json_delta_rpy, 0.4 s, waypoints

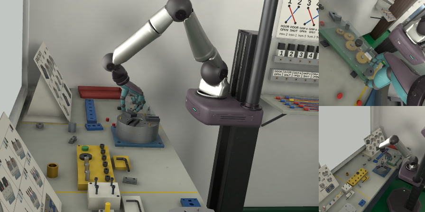R 392 -63 69, 0 0 -100, -97 -24 0, 45, tips 16 16 125, 24 76 125, 6 76 125, -10 40 66, -22 39 59. Base. Camera 741 1627 631, -26 -92 -30, -97 23 11

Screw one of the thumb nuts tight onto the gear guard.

{"arm": {"position": {"x": 1.4, "y": -2.8, "z": -0.1}, "rotation": {"roll": 0.3, "pitch": 0.1, "yaw": 0.2}, "grip": 0.46, "thumb": {"thumb_x": -0.6, "thumb_y": 1.3, "thumb_z": 0.2}, "index": {"index_x": 0.0, "index_y": 0.5, "index_z": 0.0}, "middle": {"middle_x": -0.1, "middle_y": 0.5, "middle_z": -0.1}, "ring": {"ring_x": 0.0, "ring_y": 0.3, "ring_z": -0.3}, "little": {"little_x": 0.2, "little_y": 0.0, "little_z": 0.1}}, "base": {"forward": -0.7, "left": 0.1, "turn_left": 0.0}}
